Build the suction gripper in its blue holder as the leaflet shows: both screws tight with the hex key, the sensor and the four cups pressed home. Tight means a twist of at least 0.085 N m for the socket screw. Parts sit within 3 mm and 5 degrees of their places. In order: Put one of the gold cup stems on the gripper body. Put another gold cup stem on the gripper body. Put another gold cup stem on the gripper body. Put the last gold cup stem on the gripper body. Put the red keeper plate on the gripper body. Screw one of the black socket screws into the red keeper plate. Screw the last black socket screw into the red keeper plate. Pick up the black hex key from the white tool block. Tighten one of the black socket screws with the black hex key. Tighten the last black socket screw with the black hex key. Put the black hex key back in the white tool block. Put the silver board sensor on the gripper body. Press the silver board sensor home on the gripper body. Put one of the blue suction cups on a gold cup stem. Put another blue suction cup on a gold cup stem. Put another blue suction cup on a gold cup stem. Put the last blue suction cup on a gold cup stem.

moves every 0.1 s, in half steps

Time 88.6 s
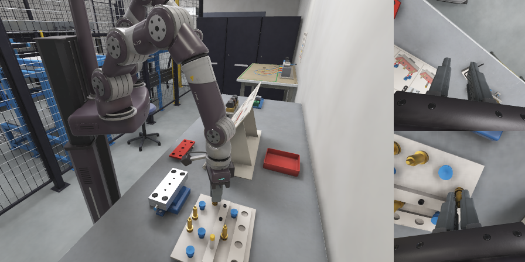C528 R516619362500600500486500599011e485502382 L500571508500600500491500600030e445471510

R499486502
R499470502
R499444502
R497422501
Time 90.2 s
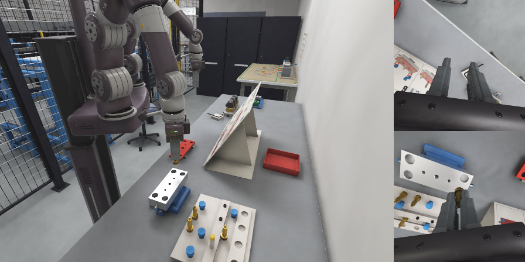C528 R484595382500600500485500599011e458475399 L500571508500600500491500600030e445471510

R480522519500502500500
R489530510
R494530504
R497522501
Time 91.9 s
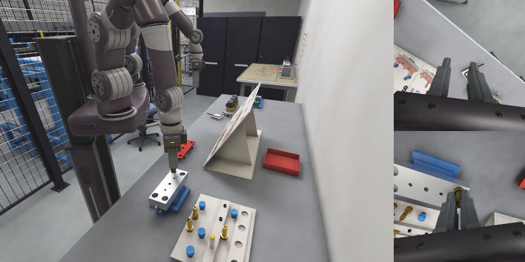C528 R482605384500600500486500599011e465481395 L500571508500600500491500600030e445471510

R497506501
R497510501
R499510502
R499508502
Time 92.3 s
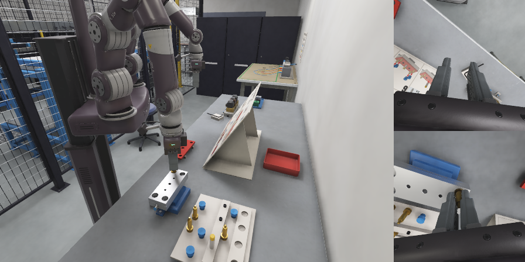C528 R482607384500600500486500599011e466483394 L500571508500600500491500600030e445471510

hold
R497500501
hold
hold
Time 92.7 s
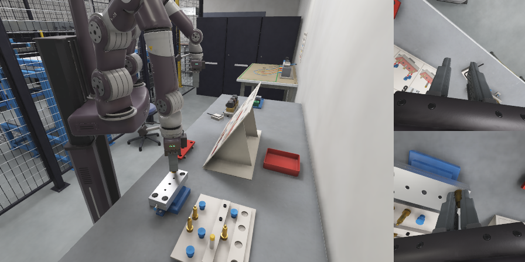C528 R482608384500600500486500599011e467483394 L500571508500600500491500600030e445471510

R499500502500500500515
R499500502500500500509
hold
hold
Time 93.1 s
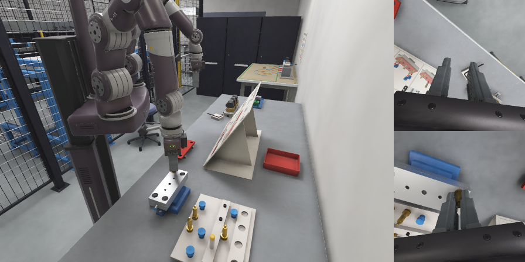C528 R482608384500600500486500599011e467483394 L500571508500600500491500600030e445471510

hold
hold
R497496501
R497484501
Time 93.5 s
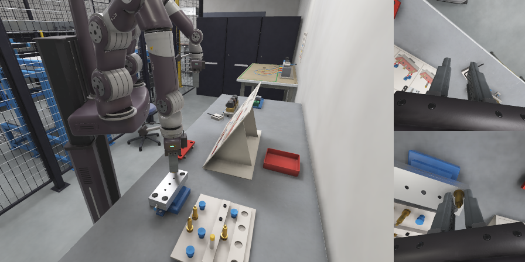C528 R482608384500600500486500599020e467483394 L500571508500600500491500600030e445471510

R497470501
R497452501
R500440500500498500508
R503446495500496500500
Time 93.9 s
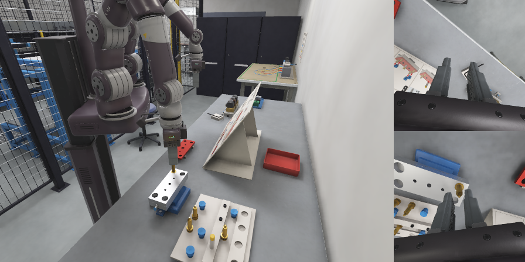C528 R482599384501600499485501599027e460477398 L500571508500600500491500600030e445471510

R505462485502492501500
R514474465502484501500
R525482446500478500500
R538500427500478500500
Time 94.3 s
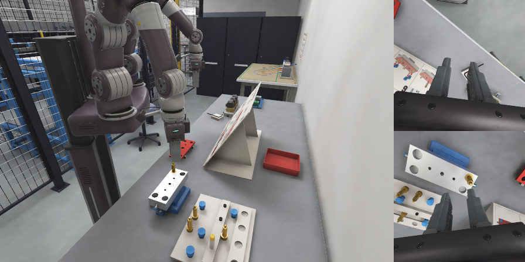C528 R486593377500600500475500597028e457475397 L500571508500600500491500600030e445471510

R548518416499478502500
R551538413497480501500
R548550416498484499500
R536548426498486499500
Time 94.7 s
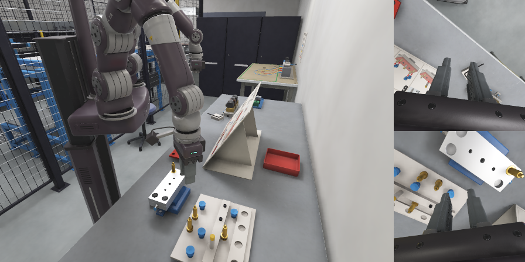C528 R495598361499600501462499593028e467485384 L500571508500600500491500600030e445471510

R523538440496486498500
R512524459496488498500
R506514477
R502506490499496497500
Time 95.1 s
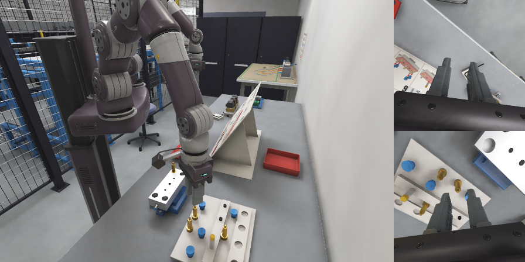C528 R500606349499600500454499589028e471492377 L500571508500600500491500600030e445471510

hold
R497498501498500499500
hold
hold
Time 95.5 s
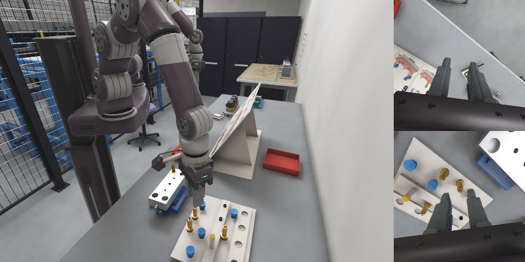C528 R500607348500600500453500588028e471492377 L500571508500600500491500600030e445471510

R498508504
R497520505
R498528504
R498532504
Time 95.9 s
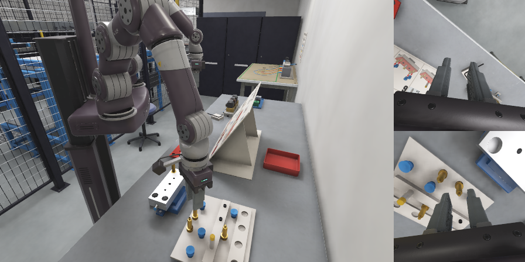C528 R500611349500600500453500588028e473495376 L500571508500600500491500600030e445471510

R497534503
R497530501
R497526501
R499518502
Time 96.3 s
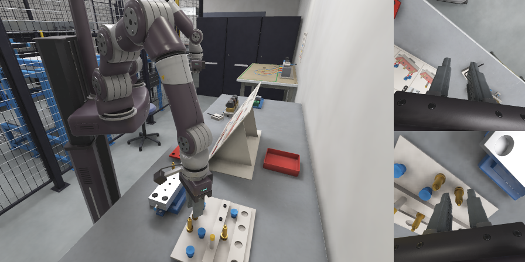C528 R500617349500600500453500588028e475500373 L500571508500600500491500600030e445471510

R497508501
hold
hold
R499498502500500500472
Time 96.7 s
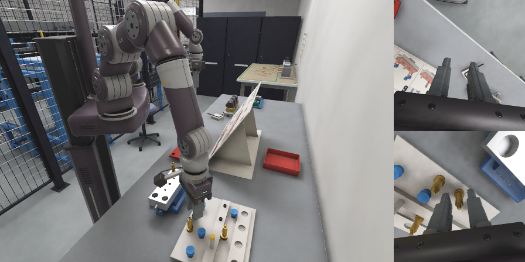C528 R500619349500600500453500588028e475501373 L500571508500600500491500600030e445471510

R499498502
hold
hold
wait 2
R497484501
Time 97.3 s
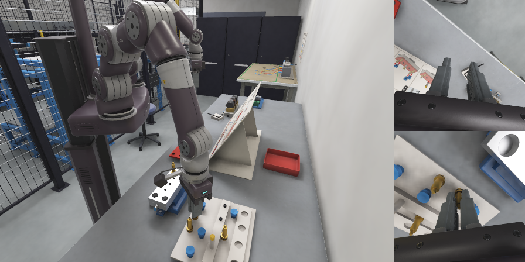C528 R500619349500600500453500588011e476501373 L500571508500600500491500600030e445471510

R499466502
R498438504
R496418505
R494414504
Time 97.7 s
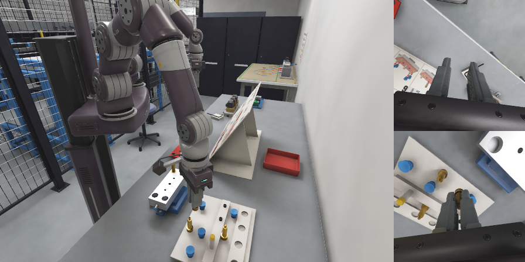C528 R500610349500600500453500588011e471493377 L500571508500600500491500600030e445471510

R489424504
R480446506
R465462508500498500500
R441464512
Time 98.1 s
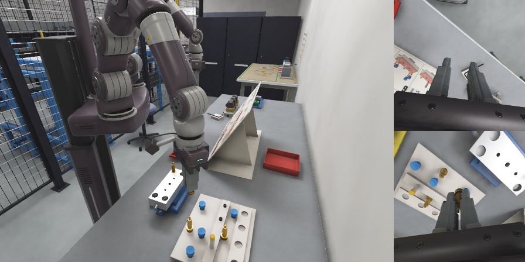C528 R496595350501600500452501588011e465484382 L500571508499600500491500600030e445471510

R418460519
R406462527501502503500
R410472529501504503500
R429486524
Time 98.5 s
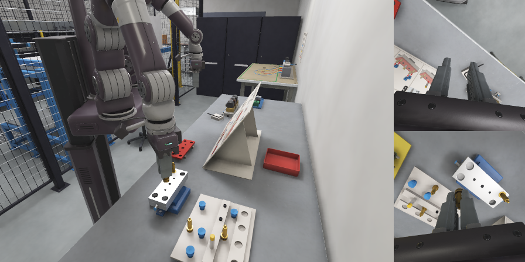C528 R478588355501600500453501589011e452476389 L499571508500600500491500600030e445471510

R447502519
R468520512
R486536507
R497552503500498500500
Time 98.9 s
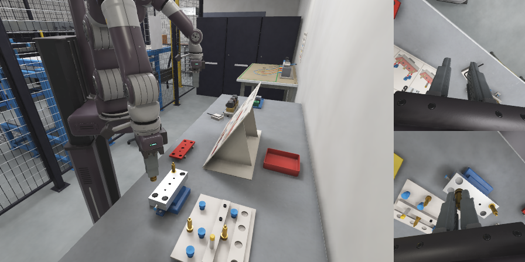C528 R471592357500600500454500589011e450476388 L500571508500600500491500600030e445471510

R497562501e529532456
R497550501e526528463
R499530502e516520479
R499512502e506510492
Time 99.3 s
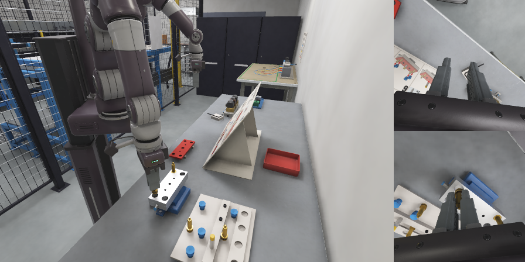C528 R471603357500600500453500588011e455482381 L500571508500600500491500600030e445471510

Re503504499
hold
hold
hold
R497502501
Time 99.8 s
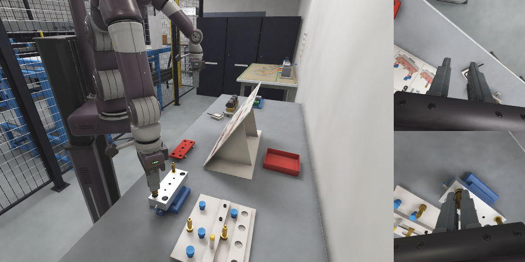C528 R471604357500600500453500588011e455482380 L500571508500600500491500600030e445471510

R498504499
R498504499
R497504501
R497504503
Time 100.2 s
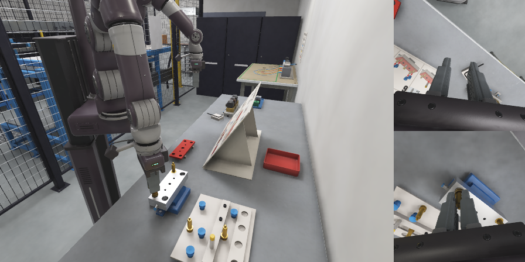C528 R471605357500600500453500588011e455483379 L500571508500600500491500600030e445471510

R498504504
R499506502
R499510502
R499510502
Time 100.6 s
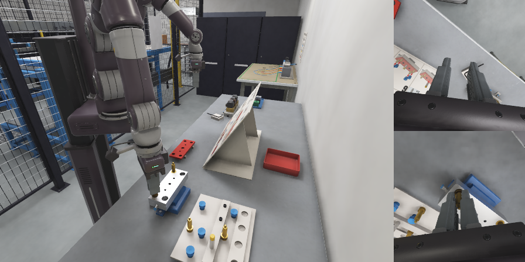C528 R471607357500600500453500588011e456485378 L500571508500600500491500600030e445471510

R497508501
R497504501
hold
hold
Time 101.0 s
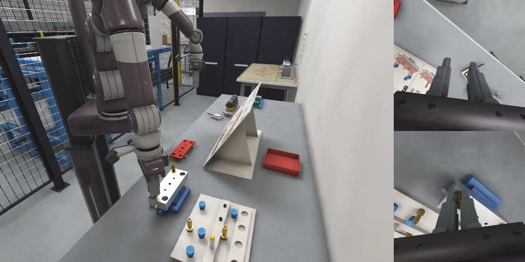C528 R471608357500600500453500588011e457486377 L500571508500600500491500600030e445471510

R499500502500500500514
R499500502500500500509
hold
hold
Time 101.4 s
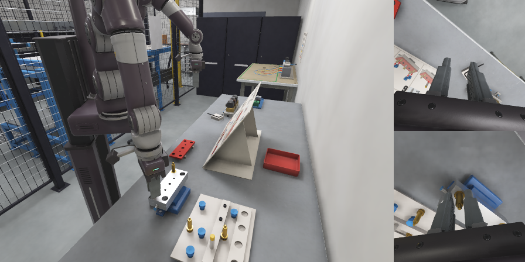C528 R471609357500600500453500588020e457486377 L500571508500600500491500600030e445471510

R497490501
R498476504
R499458502
R498440499
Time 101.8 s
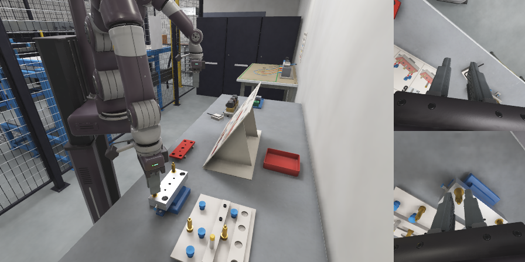C528 R471604357500600500453500588020e455483380 L500571508500600500491500600030e445471510

R502440496500498500508
R508454493500496500500
R523472480500494500500
R545484466502492501500
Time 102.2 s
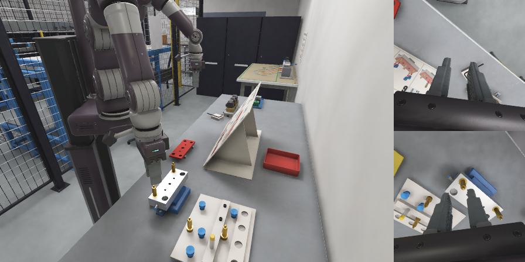C528 R473594355500600500451501587028e452478385 L499571508500600500491500600030e445471510

R567506456
R580534456500500500500
R580550456498504499500
R565552460498508499500
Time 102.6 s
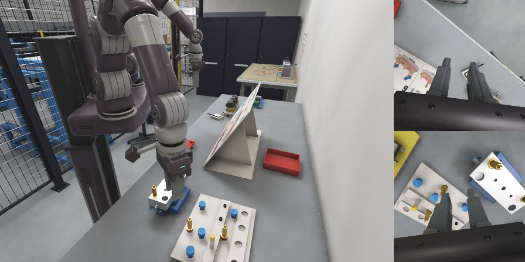C528 R487598346499600500449499586028e463487377 L500571508500600500491500600030e445471510

R544540467
R526526477499504497500
R512512488
R504504495
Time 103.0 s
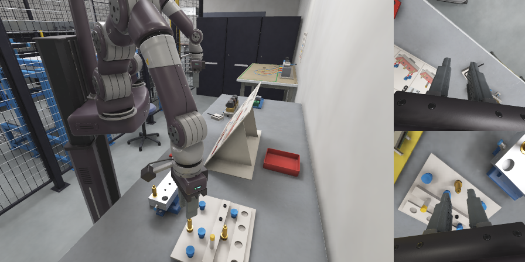C528 R496606339499600501453499588028e469494372 L500571508500600500491500600030e445471510

hold
hold
hold
R499506502
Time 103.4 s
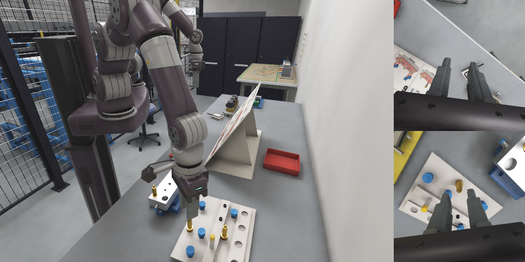C528 R497607339500600500453500588028e469494372 L500571508500600500491500600030e445471510

R499518502
R499528502
R501534503
R501534503
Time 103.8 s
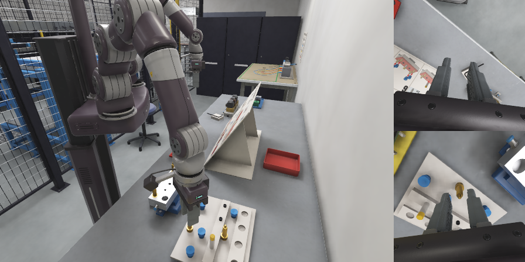C528 R497613339500600500453500588028e471498369 L500571508500600500491500600030e445471510

R498532504
R497524503
R497518501
hold
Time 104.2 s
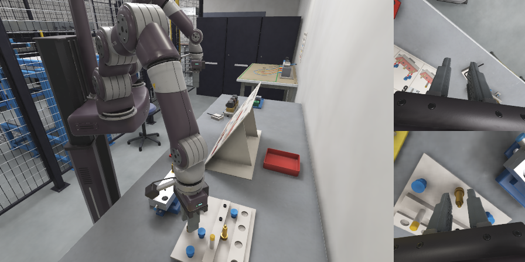C528 R497619339500600500453499588028e472503368 L500571508500600500491500600030e445471510

hold
hold
R497498501498500499472
hold
hold
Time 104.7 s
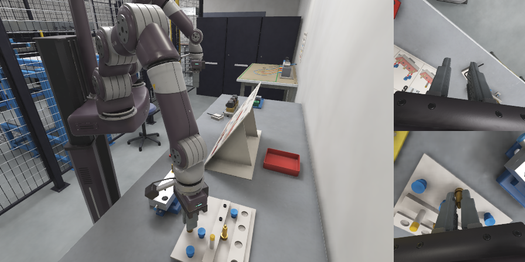C528 R497619339500600499453501588011e473503368 L500571508500600500491500600030e445471510

hold
hold
hold
R498484504
R498468504
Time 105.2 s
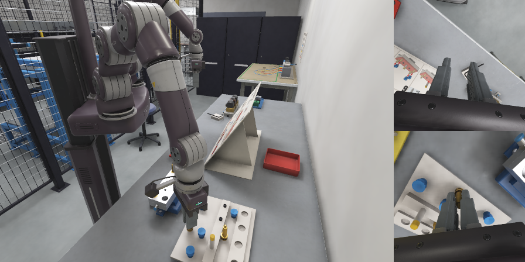C528 R497617339500600500453500588011e472502368 L500571508500600500491500600030e445471510

R497440501
R498418499
R498414504
R498420508502502501500
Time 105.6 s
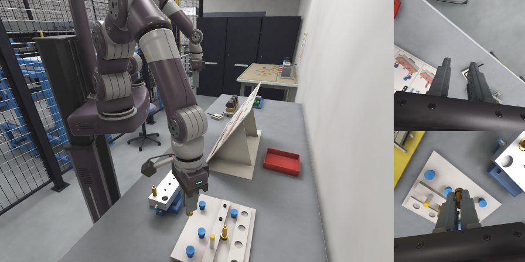C528 R497601339500600499453501588011e468492373 L500571508500600500491500600030e445471510

R495438520
R493454534502504501500
R488456559500508500500
R483452585500512500500
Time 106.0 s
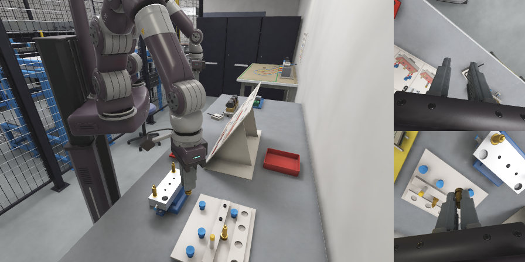C528 R495591349500600499457501590011e463483381 L500571508499600500491500600030e445471510

R477464606502520501500
R475482616502528501500
R477496606502528501500
R482502591503526499500
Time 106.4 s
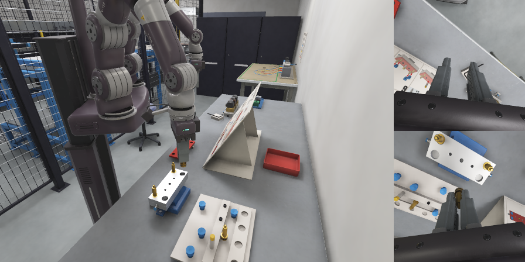C528 R491588371500600498475502597011e458475396 L500571508500600500491500600030e445471510

R487504567504522500500
R491506549503516499500
R495518531502510501500
R497534516502506501500
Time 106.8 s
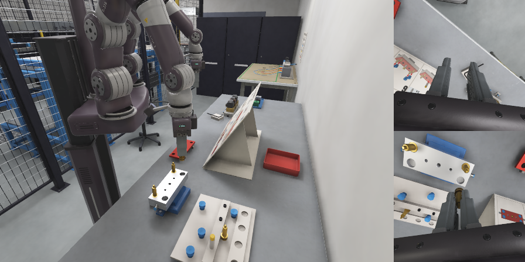C528 R490591381499600500485500599011e457474400 L500571508500600500491500600030e445471510

R499550506
R498560504
R497548503
R497530501
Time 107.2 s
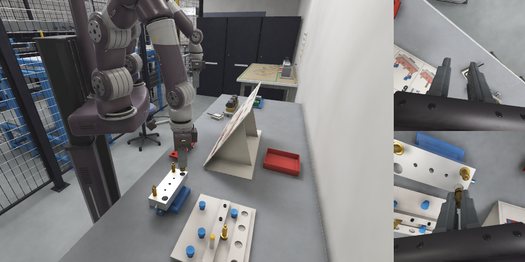C528 R490602381499600500486500599011e465481396 L500571508500600500491500600030e445471510

R497512501
hold
hold
R497498501
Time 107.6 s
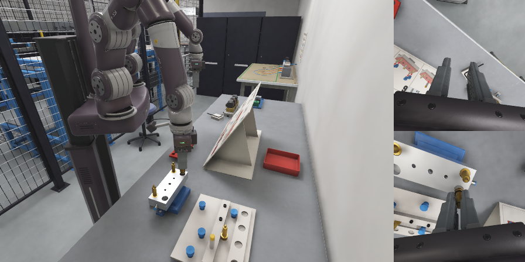C528 R490603381500600500486500599011e466482395 L500571508500600500491500600030e445471510

R497502501
R497504501
R498504499
R498504499
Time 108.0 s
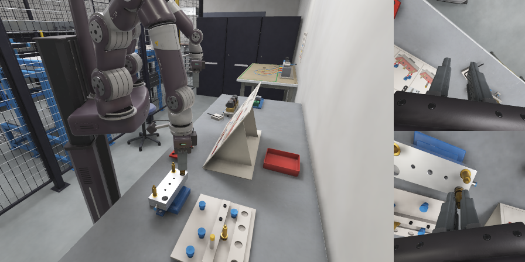C528 R490605381500600500486500599011e467483395 L500571508500600500491500600030e445471510

R497504501
R497504501e510502493 Le500502500
R497506501
R497508501
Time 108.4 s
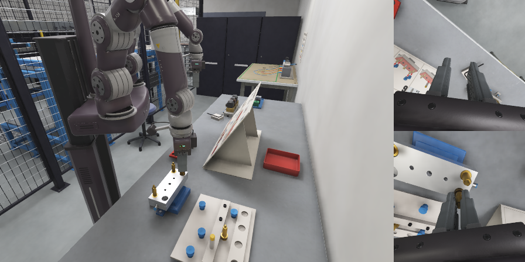C528 R489606381500600500486500599011e469483393 L500571508500600500491500600030e445471510

R497510501
R497508501
R499504502
hold
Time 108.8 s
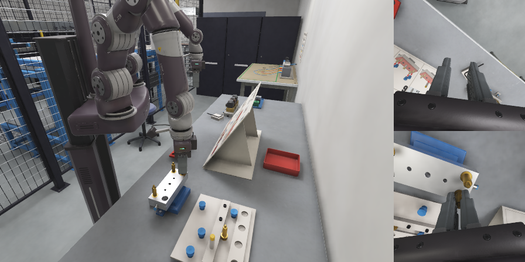C528 R490608381500600500486500599011e470485393 L500571508500600500491500600030e445471510

R497500501
hold
R497498501
hold
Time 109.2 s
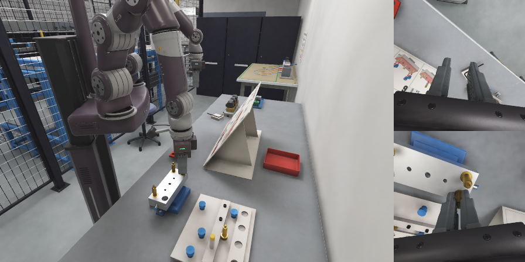C528 R490608381500600500486500599011e470485393 L500571508500600500491500600030e445471510

R497498501500500500514
R497498501500500500509
hold
hold
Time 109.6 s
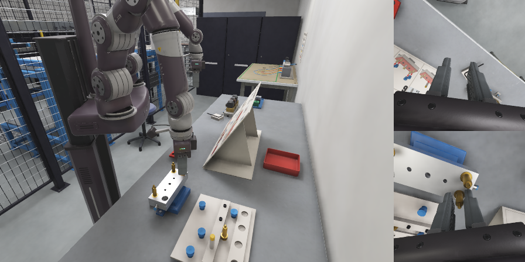C528 R489608381500600500486500599020e470485393 L500571508500600500491500600030e445471510

R499496502
R499486502
R497472501
R498452499
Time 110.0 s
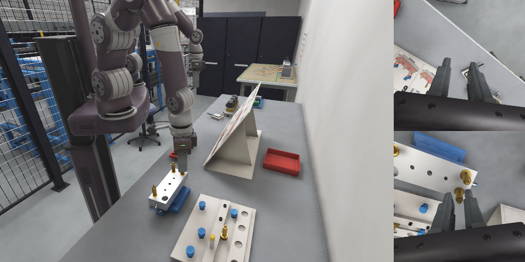C528 R490604381500600500486500599020e468483394 L500571508500600500491500600030e445471510

R499440497500500500508
R502448492
R507466481
R516478461
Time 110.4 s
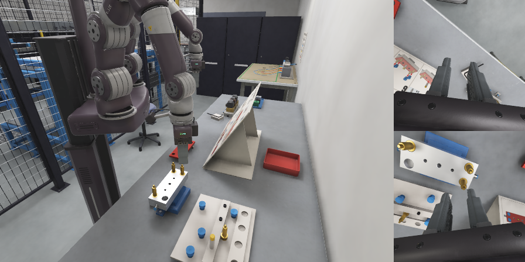C528 R491595378500600500486500599028e462477397 L500571508500600500491500600030e445471510

R525486441500500500500
R540490419498498499500
R550496402498496499500
R559504393500494500500
